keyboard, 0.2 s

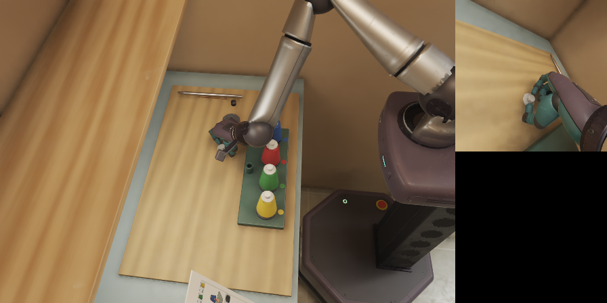R -61 948 641, -6 100 7, -67 -9 74, 12, tips 18 28 106, 18 66 108, 7 43 74, -10 40 66, -21 40 59. Base. Camera 1758, -4 83 55, 100 5 0

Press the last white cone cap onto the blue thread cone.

> x7 thumb 0 5 0 index -1 -4 0
